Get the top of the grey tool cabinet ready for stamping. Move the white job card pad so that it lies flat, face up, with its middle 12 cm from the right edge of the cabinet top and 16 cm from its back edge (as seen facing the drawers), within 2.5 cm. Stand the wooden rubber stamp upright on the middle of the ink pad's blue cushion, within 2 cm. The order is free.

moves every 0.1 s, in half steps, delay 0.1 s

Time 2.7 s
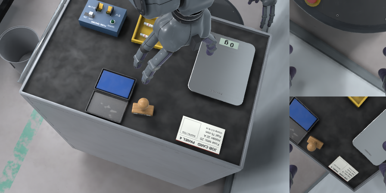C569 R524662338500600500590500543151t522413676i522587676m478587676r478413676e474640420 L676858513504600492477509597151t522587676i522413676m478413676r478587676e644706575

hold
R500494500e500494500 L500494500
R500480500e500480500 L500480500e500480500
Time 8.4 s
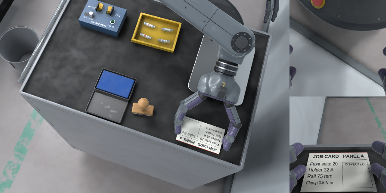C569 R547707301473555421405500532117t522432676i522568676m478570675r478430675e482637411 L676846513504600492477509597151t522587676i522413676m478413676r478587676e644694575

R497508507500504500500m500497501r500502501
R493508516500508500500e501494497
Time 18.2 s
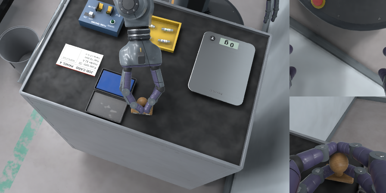C569 R506698320507555417400500492000t522492675i522506675m478516676r478487676e464602455 L676846513504600492477509597151t522587676i522413676m478413676r478587676e644694575

R454470548500512500500m500483493
R442484558501514502500t500510495
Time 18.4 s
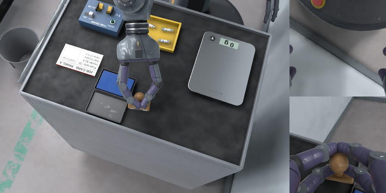C569 R501693324503555416400500497000t522492675i522506675m478516675r478487675e465597463 L676846513504600492477509597151t522587676i522413676m478413676r478587676e644694575

R441494557501514502500
R447500548500512500500
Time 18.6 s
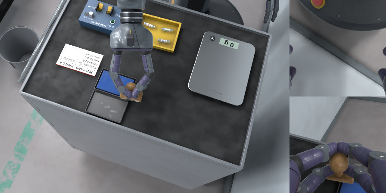C569 R494692331498555417400499502000t522492675i522506675m478516675r478487675e465595470 L676846513504600492477509597151t522587676i522413676m478413676r478587676e644694575

R458502539500510500500
R469502530500508500500
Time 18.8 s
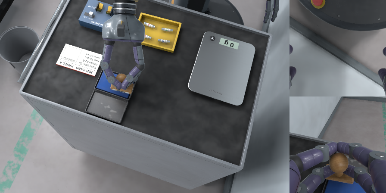C569 R490692335495555417400500505000t522492675i522506675m478516675r478487675e465594473 L676846513504600492477509597151t522587676i522413676m478413676r478587676e644694575

R481500519
R491500508500502500500
